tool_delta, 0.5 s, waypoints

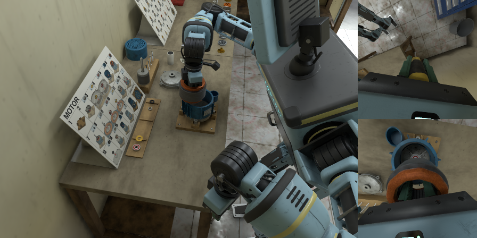R 58 765 848, 0 100 0, 17 0 -99, 26. L 112 671 301, 0 100 0, -71 0 -71, 29. Base. Camera 927, 0 74 67, 100 -1 0

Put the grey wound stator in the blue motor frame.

R531501509500503500512 L501499499500500500471 B500500500
